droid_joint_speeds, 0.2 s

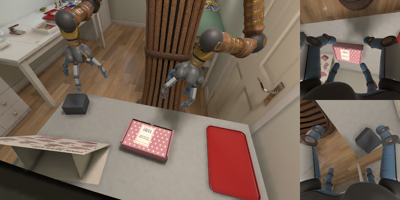R joints -63 -43 63 128 38 -101 98, 384 -420 222, 1 0 -100, 18 -98 1, 195, tips 0 -109 179, 110 0 179, 0 109 179, -110 0 179. L joints 88 31 -120 130 35 -95 -3, 440 90 243, 10 -28 -95, -60 75 -29, 120, tips 0 70 179, 70 0 179, 0 -70 179, -69 0 179. Torso joints 616. Base. Camera 948 48 751, -65 -11 -75, -20 98 3

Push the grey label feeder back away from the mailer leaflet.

[0.01, -0.01, -0.01, 0.01, 0.00, 0.00, 0.00, 0.00, 0.000, 0.000, 0.000, 0.000, 0.000, 0.000, 0.000, 0.000, 0.000, 0.000, 0.000, 0.000, 0.01, 0.01, -0.01, 0.01, 0.00, 0.01, 0.00, 0.39, 0.000, 0.000, 0.000, 0.000, 0.000, 0.000, 0.000, 0.000, 0.000, 0.000, 0.000, 0.000, 0.000, 0.000, 0.000, 0.00]
